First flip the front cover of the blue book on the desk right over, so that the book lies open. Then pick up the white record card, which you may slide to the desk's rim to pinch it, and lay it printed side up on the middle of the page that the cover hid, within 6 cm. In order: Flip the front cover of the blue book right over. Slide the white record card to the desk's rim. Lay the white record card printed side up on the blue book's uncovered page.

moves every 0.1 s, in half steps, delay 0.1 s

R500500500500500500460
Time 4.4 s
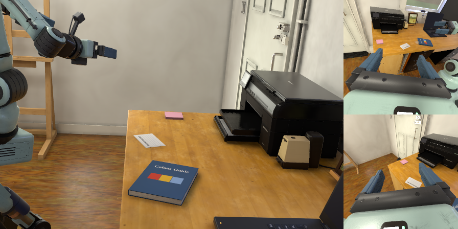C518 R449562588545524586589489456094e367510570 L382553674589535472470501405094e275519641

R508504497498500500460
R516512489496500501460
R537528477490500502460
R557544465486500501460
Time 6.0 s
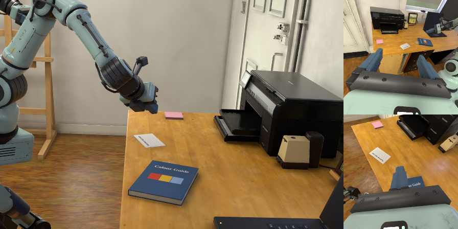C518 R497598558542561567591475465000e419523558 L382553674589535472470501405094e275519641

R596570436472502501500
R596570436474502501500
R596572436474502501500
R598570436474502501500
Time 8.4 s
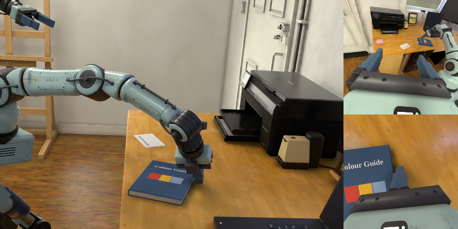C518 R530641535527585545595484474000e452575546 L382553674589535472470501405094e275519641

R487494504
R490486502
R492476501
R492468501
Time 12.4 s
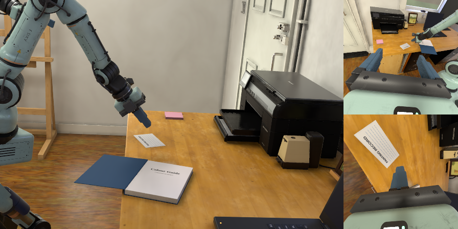C518 R490625603565575511576435499000e418520569 L382554674589535472470501405094e275519641

R505540570484498480500
R505528550489498486500
R503514528
R502506512497500496500
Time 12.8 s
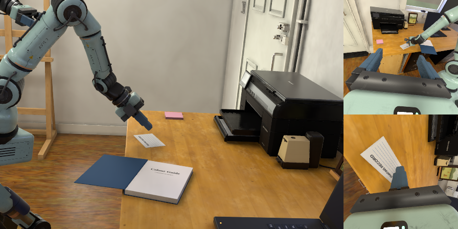C518 R491631613571570506570428505000e428528574 L382554674589535472470501405094e275519641

hold
hold
hold
R506514499
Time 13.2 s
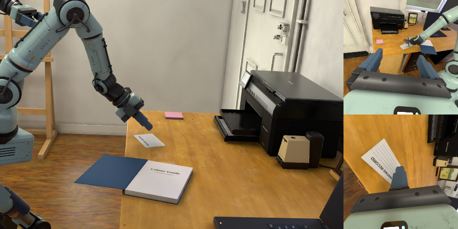C518 R491631614572569506569428505000e429528574 L382553674589535472470501405094e275519641

R510528500
R516546501
R519554503
R515550503
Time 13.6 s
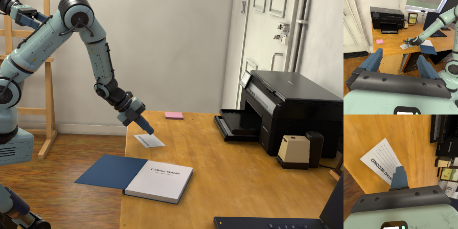C518 R493636614572569506569428505000e432531575 L382554674589535472470501405094e275519641

R507538503
R494522511500502500500
R484510523500506500500
R471506544500508500500
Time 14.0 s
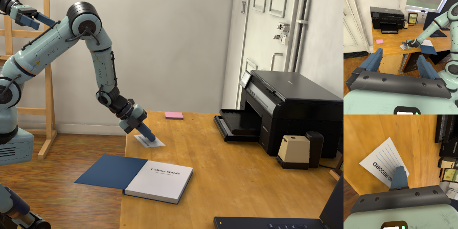C518 R494642615572569504569427504000e438537577 L382553673590535472470501405094e275519641

R462506562500510502500
R456506571500512502500
R452506574501514504500
R450506574500514502500
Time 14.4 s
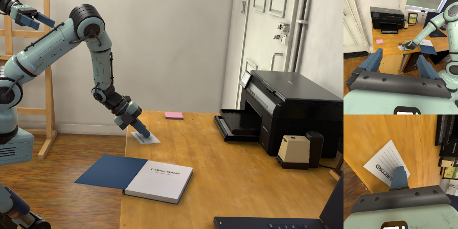C518 R487642626573568499568427499000e439539585 L382554673589535472470501405094e275519641

R452506574501514504500
R452506574500514502500
R452506574501514504500
R450506574500514502500e504534558
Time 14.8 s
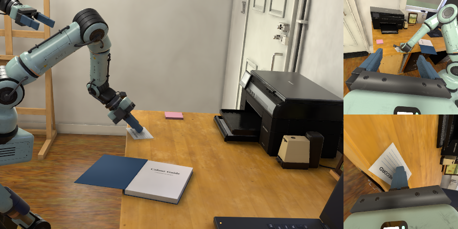C518 R479642638572569493568427493000e440543595 L382553673589535472470501405094e275519641

R454506571500514502500
R460506562500512502500
R468506546500508502500
R481506528
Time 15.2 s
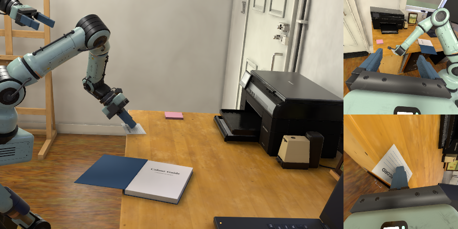C518 R473642648571569487568427488000e439548604 L382554674589535472470501405094e275519641

R490504514
hold
hold
hold
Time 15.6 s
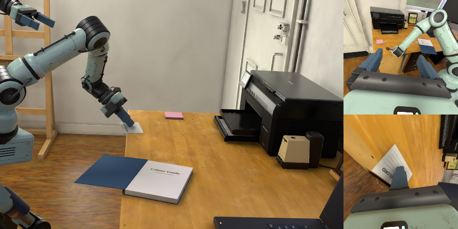C518 R471642650571569486567427488000e439549605 L382553674589535472470501405094e275519641

R496490503502498500500
R494476503502494498500
R485464507500486490500
R475460509501478484500
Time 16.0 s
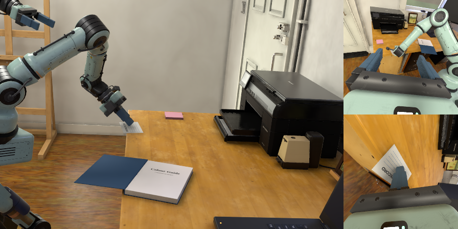C518 R470639650573567489566426489000e438547604 L382553674589535472470501405094e275519641

R460466513500472478500
R455474518501468473500
R451482521501466471500
R453488521501466471540
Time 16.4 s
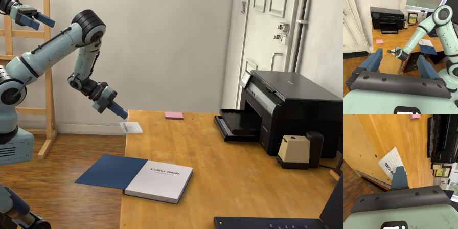C518 R463634653583556504556417500000e435544607 L382553674589535472470501405094e275519641

R462494517501468473540
R476500514502472477540
R490504510501478482540
R497506507500484488540
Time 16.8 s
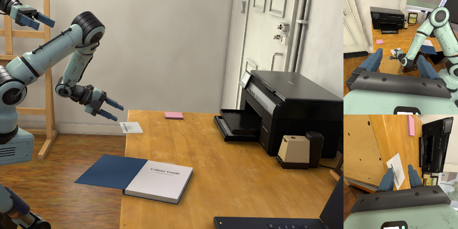C518 R458633656588544519543410508069e434547611 L382553674589535472470501405094e275519641

R501506504501490492522
hold
hold
hold
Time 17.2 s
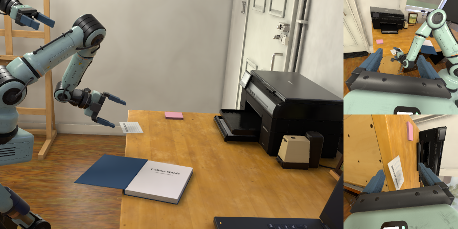C518 R458634656589540523539409510091e435548612 L382553674589535472470501405094e275519641

R510504500
R520508500
R533512500500498500500
R537514501
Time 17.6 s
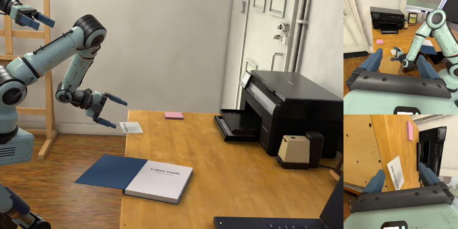C518 R461635656589540523539408510091e436549611 L382553674589535472470501405094e275519641

R537514501498496500500
R531512503
R520508500
R510504500
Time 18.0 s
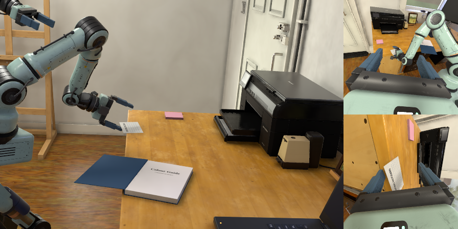C518 R466637657588540524539409511091e437550610 L382553674589535472470501405094e275519641

hold
hold
R500500500500500500460
R500500500500500500460
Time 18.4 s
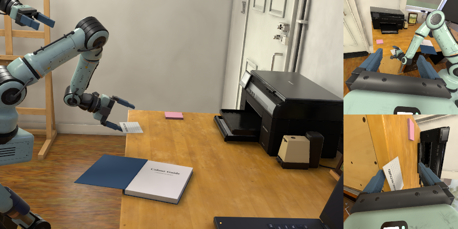C518 R467637657588541524539409511090e437550610 L382553674589535472470501405094e275519641

R500500500500500500460
R500500500500500500460
R498500500500500500463
hold
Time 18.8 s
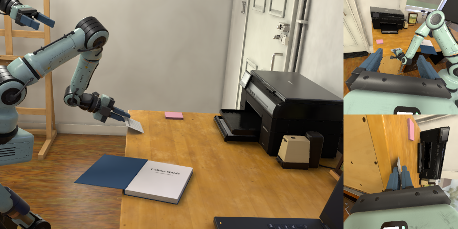C518 R467637657588541524539409511001e437550610 L382554674589535472470501405094e275519641

hold
R500500500
hold
hold
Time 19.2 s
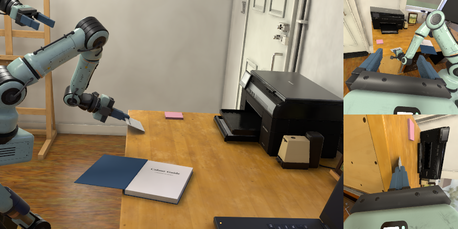C518 R467637657588541524539409511001e437550610 L382553674589535472470501405094e275519641

R501486494502504502500
R501470484502512502500
R505446462501522504500
R511434439501528504500
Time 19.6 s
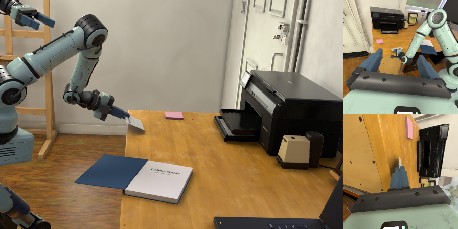C518 R467633654589541519541409508001e436546607 L382554674589535472470501405094e275519641

R524442410501530506500
R534462386501530506500
R542482373499528506500
R545492368499524504500
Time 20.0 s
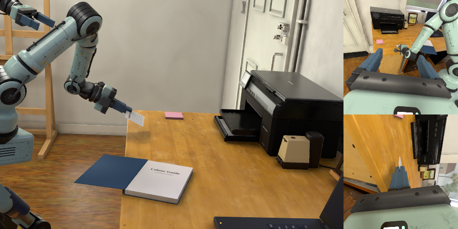C518 R471625640590544506544410501001e434538599 L382553674589535472470501405094e275519641

R547498368501522504500
R545500368501522504500
R545500368501524504500
R545500368501524504500
